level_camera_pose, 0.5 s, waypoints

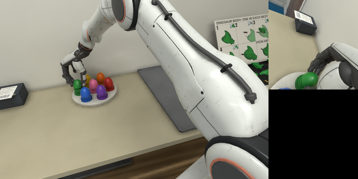R -319 446 772, 0 100 0, -94 0 33, 38, tips 22 34 177, 33 93 178, 9 93 178, -14 61 79, -32 59 72. Base. Camera 521, -3 55 84, 100 6 0
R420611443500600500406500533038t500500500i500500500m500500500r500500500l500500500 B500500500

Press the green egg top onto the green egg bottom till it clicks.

R420611442500600500406500533023t501509498i499494498m500497499l501500500
